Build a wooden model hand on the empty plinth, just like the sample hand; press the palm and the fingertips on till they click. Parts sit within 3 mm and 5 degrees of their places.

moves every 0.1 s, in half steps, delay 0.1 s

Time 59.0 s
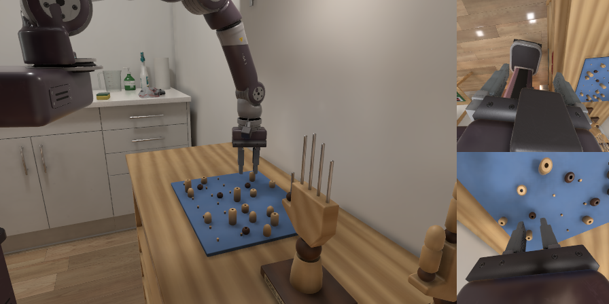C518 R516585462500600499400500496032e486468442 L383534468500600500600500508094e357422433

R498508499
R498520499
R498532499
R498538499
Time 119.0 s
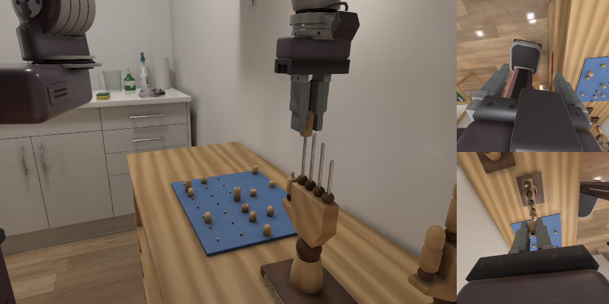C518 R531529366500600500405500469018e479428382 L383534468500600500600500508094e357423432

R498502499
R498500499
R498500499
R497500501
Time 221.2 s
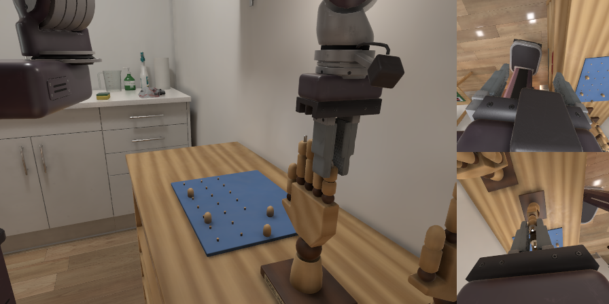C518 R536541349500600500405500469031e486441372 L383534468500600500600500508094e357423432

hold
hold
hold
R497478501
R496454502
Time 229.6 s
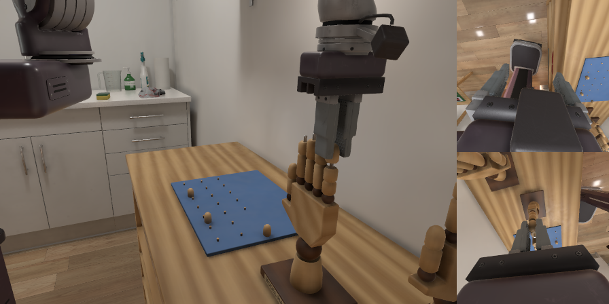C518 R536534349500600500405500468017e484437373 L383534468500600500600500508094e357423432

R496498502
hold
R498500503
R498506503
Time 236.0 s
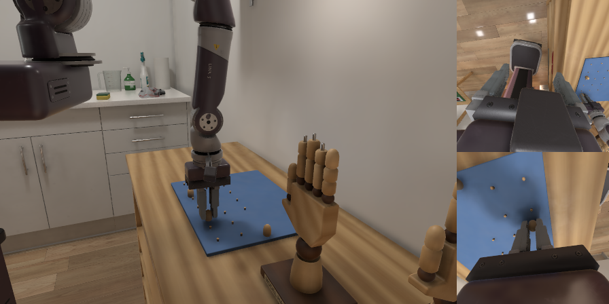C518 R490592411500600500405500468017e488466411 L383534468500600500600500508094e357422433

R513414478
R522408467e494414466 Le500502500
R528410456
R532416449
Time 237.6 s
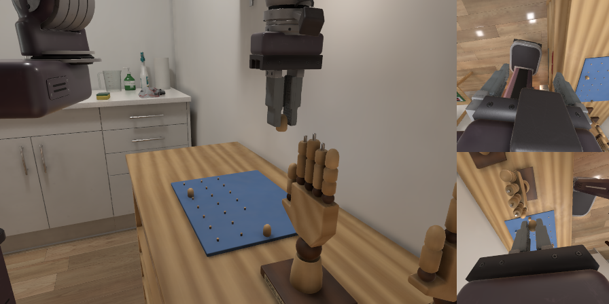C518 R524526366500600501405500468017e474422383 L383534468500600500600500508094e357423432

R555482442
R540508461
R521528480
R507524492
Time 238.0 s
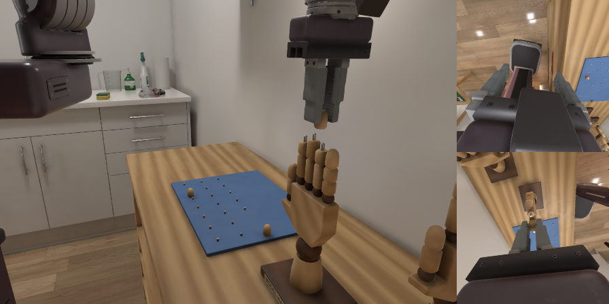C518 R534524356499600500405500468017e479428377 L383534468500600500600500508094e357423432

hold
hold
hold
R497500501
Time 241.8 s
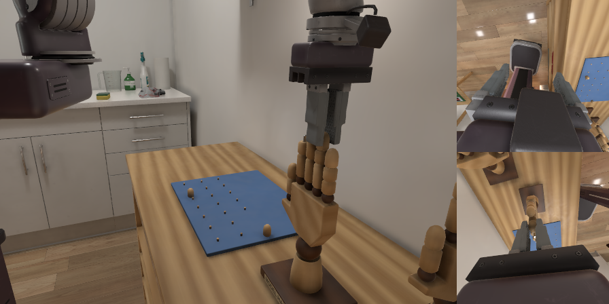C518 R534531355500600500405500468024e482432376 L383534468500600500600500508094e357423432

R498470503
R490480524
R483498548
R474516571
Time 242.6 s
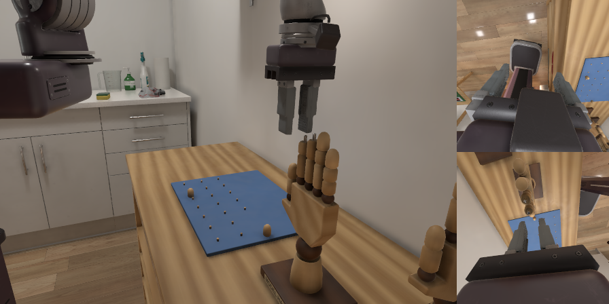C518 R527532375500600500405500468026e479426386 L383534468500600500600500508094e357423432

R451538583
R450540580
R448542581
R446544580
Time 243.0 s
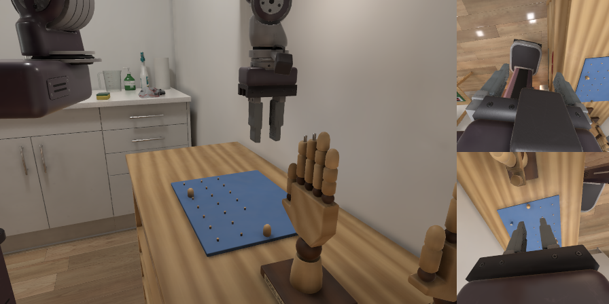C518 R517541393500600500405500468030e478426396 L383534468500600500600500508094e357423432

R445544577500502500500
R443546576
R442548575502500501504
R442548570
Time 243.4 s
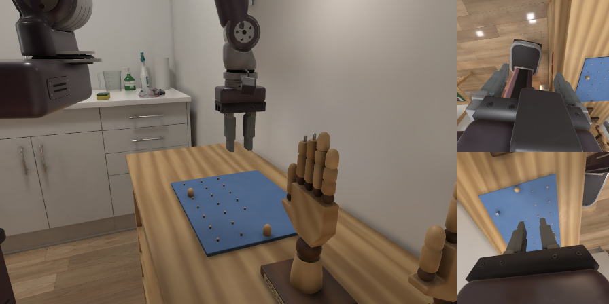C518 R506552410500600499405500469030e479430407 L383534468500600500600500508094e357423432

R443550569501500498497
R441552568
R440552567
R439554564
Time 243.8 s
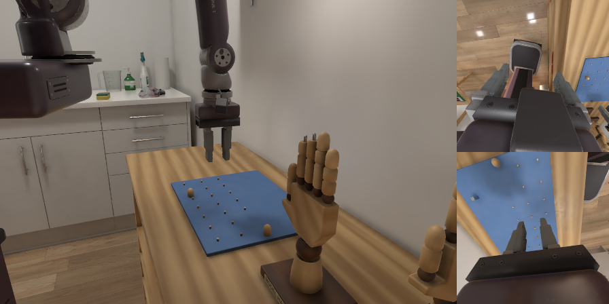C518 R493563426500600499405500469031e479438421 L383534468500600500600500508094e357423432

R440556562e468556562 Le503500502
R442560559
R448558553
R463550539
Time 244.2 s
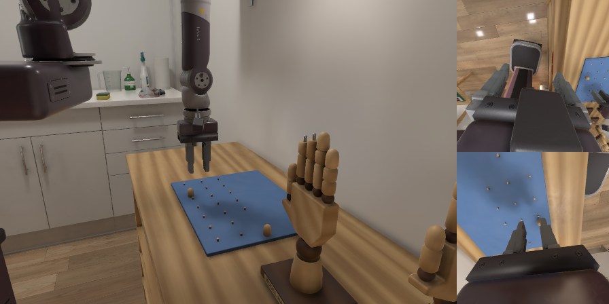C518 R480576440500600500405500469031e474450436 L383534468500600500600500508094e357422433

R480538523
R492520509
hold
Re488504486
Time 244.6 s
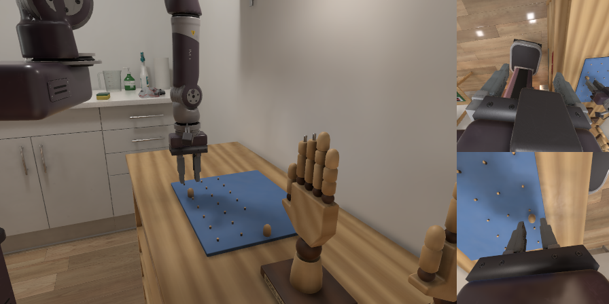C518 R474585445500600500405500469031e469458441 L383534468500600500600500508094e357422433

Re489504487
hold
hold
R500516500
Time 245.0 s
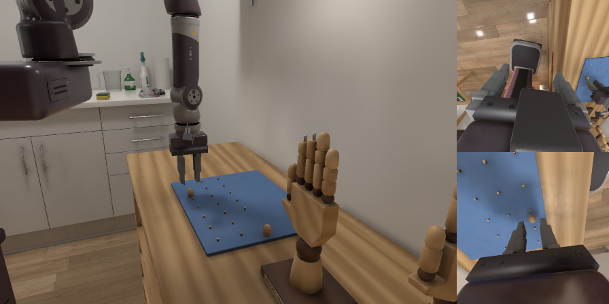C518 R475585446500600500405500469031e469458441 L383534468500600500600500508094e357422433

R500534500
R500542500
R500538500
R498522499501500498500
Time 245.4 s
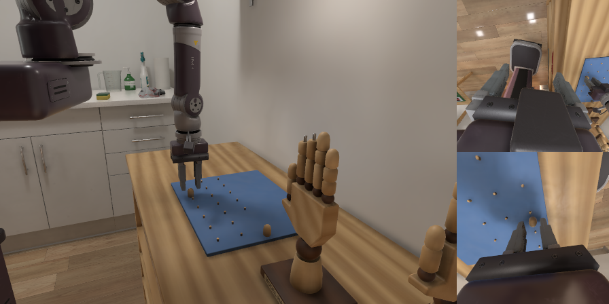C518 R475592446500600500405500469031e470465442 L383534468500600500600500508094e357422433

hold
hold
R498496499500500500469
R498498499
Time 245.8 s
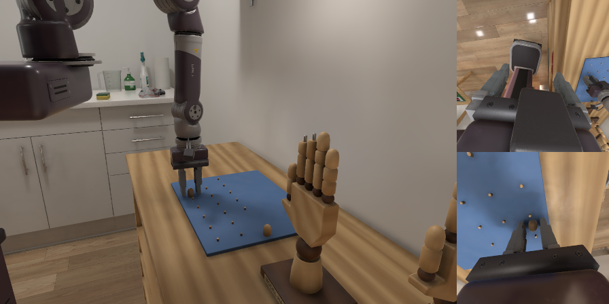C518 R475595446500600500405500469031e471468442 L383534468500600500600500508094e357422433

hold
hold
hold
hold
R499480497
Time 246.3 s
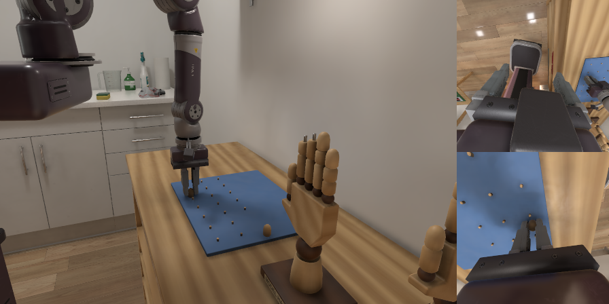C518 R475595446500600500405500469017e471468442 L383534468500600500600500508094e357422433

R502458492
R514438476
R525428457e520432458 Le498500499
R536426443e531430448 Le500504500
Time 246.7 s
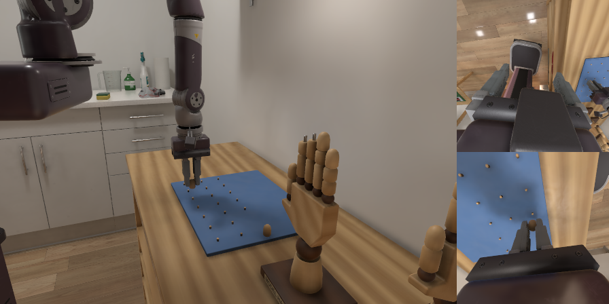C518 R477585443501600501405501469017e471460439 L383534468500600499600500508094e357422433

R543430435
R545432431
R544436433
R549436434
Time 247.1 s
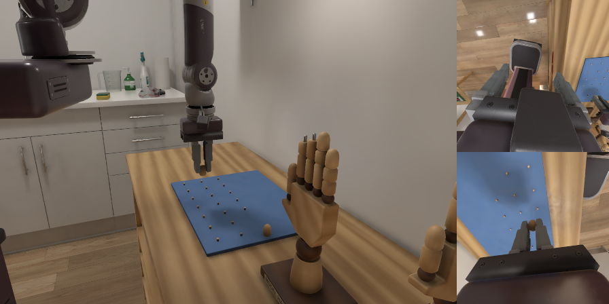C518 R486570429501600500405501469017e477445426 L383534468500600499600500508094e357423432

R551436430
R549438429
R548440426
R549440425
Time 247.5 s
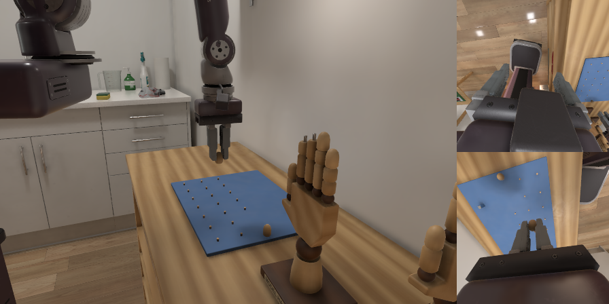C518 R497557414501600501405501469017e477434411 L383534468500600499600500508094e357423432

R551440426
R549444425
R552444424
R551444426500500500500
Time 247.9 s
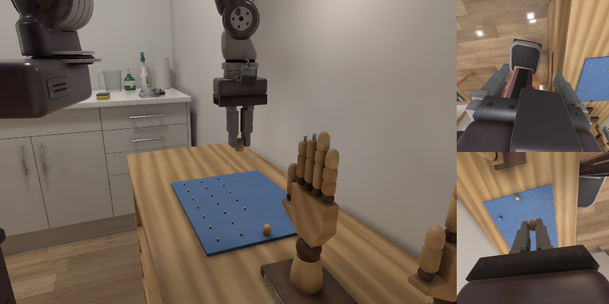C518 R508544398501600500405501469017e475426399 L383534468500600499600500508094e357423432

R551446426
R553446422
R553450422
R552454424
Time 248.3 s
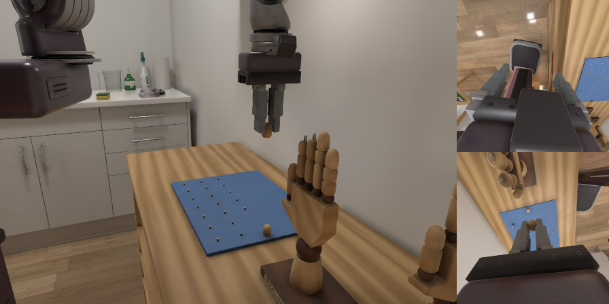C518 R520532381500600501405501469017e474423391 L383534468500600500600500508094e357423432

R550460427
R540478445
R525494461
R512500479
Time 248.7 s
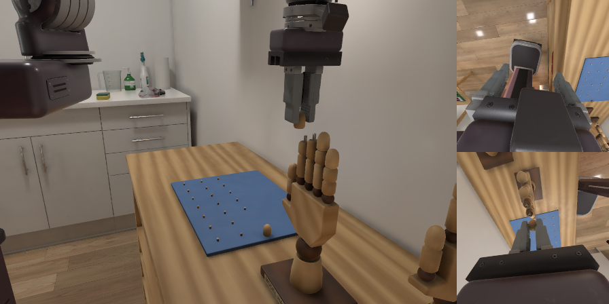C518 R530526368500600501405500469017e477425384 L383534468500600500600500508094e357423432

hold
hold
hold
hold
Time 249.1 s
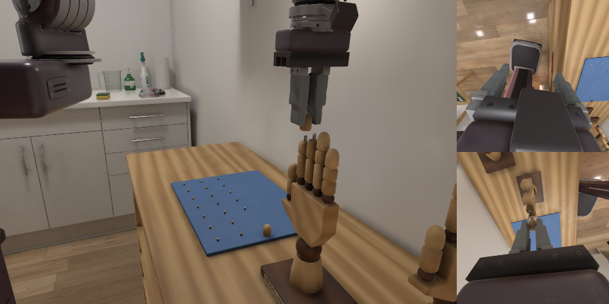C518 R531526366500600500405500469017e478426382 L383534468500600500600500508094e357423432

hold
R500502500
R500506500
R499508502
R499506502
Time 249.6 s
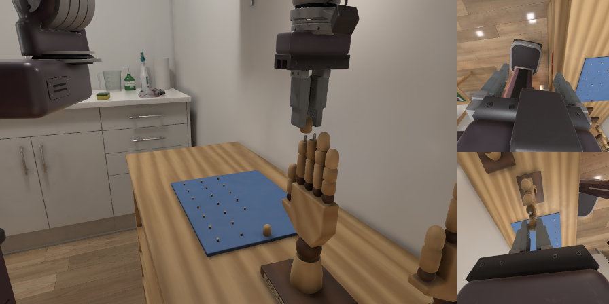C518 R531527366500600500405500469017e478427382 L383534468500600500600500508094e357423432

R497504501
R496502502
R497502501
hold
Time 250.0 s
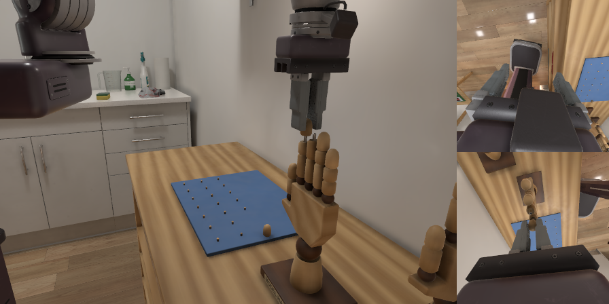C518 R531528366501600500405501469017e479428382 L383534468500600500600500508094e357423432

R497502498
R498504496
hold
R498498499
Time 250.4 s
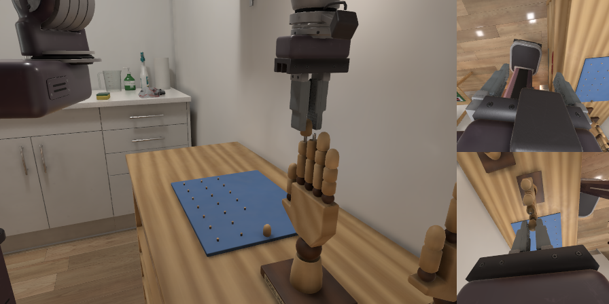C518 R531528366501600500405501469017e479428382 L383534468500600500600500508094e357423432

R498500499
hold
hold
hold
hold
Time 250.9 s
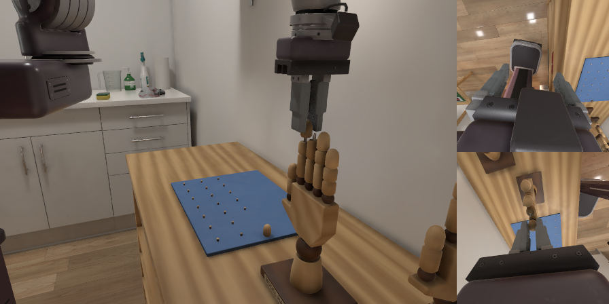C518 R531529366500600500405500469017e479428382 L383534468500600500600500508094e357423432

R498498499
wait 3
R498498499
hold
R500498500
hold
R499498502
hold
R496500502
R496500500
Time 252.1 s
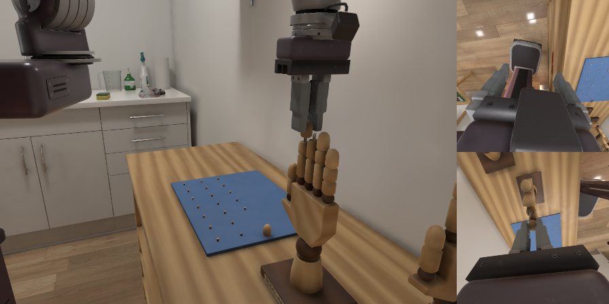C518 R531529366500600500405500469017e479428382 L383534468500600500600500508094e357423432

hold
R498498496
hold
R500498500
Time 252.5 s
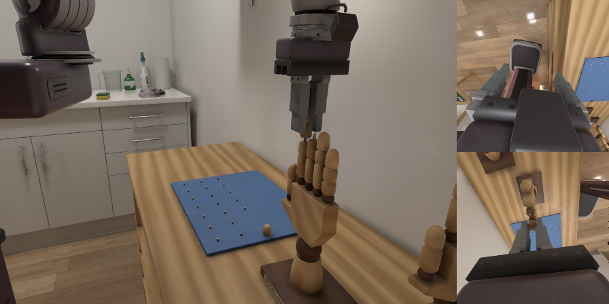C518 R531529366500600500405500469017e479428382 L383534468500600500600500508094e357423432

R500500500
hold
R497502501
R497504501
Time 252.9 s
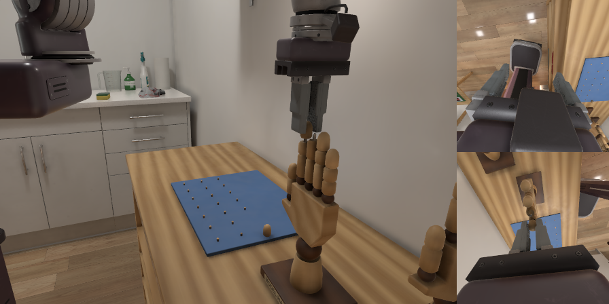C518 R531529366500600500405500469017e479428382 L383534468500600500600500508094e357423432

R498504499
R498504499
R497504501
R498504499
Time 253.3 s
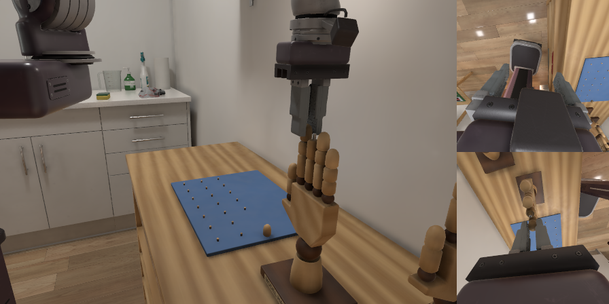C518 R531530366500600500405500469017e480429382 L383534468500600500600500508094e357423432

R498506499
R498508499
R498498499
hold
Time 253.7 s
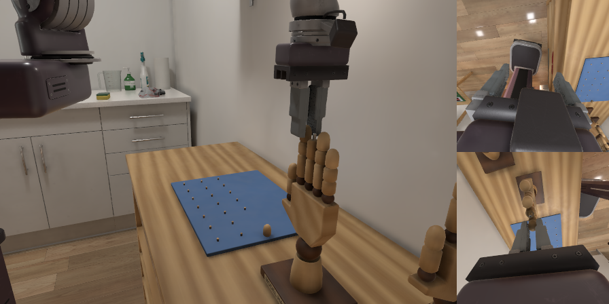C518 R531531366501600500405501469017e480429382 L382534468500600500600500508094e357423432

hold
hold
hold
hold
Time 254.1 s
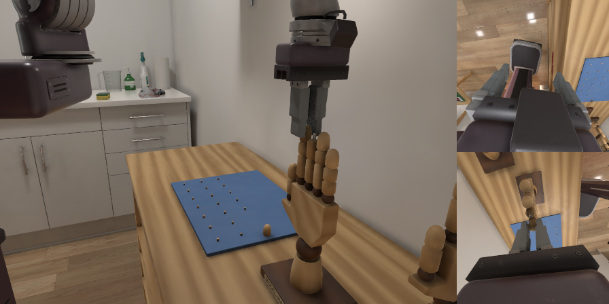C518 R531531366500600500405500469017e480429382 L383534468500600500600500508094e357423432

R498498499499500502515
R498496499499500502510
R498482499
R496472502
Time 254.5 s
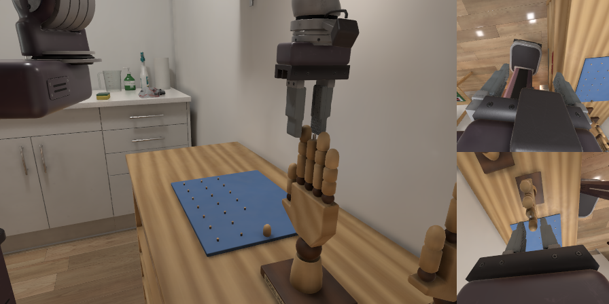C518 R531531366500600500405500469032e480429382 L383534468500600500600500508094e357423432

R494492515500502500500
R491526532500508500500
R486556547500516500500
R481574559498522499500
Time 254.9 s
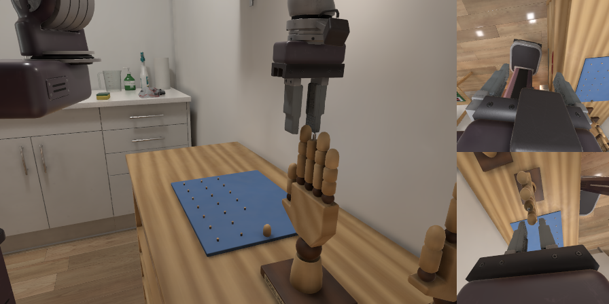C518 R530532370500600500404500473027e479428383 L383534468500600500600500508094e357423432

R481578563498526499500
R480582565500528500504
R480582560500528500500
R482584557501526498500
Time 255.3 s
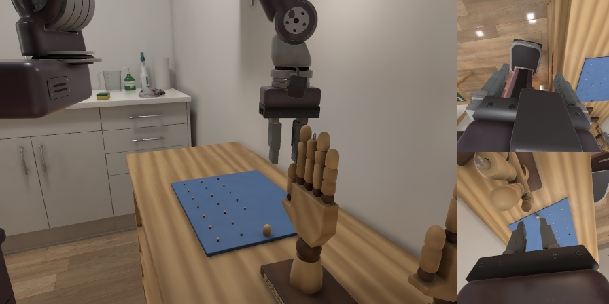C518 R526550384499600499400499493031e485436389 L383534468500600500600500508094e357423432

R485590554501526498500
R486592547501528498500
R488594540501528498500
R490590529501524498500
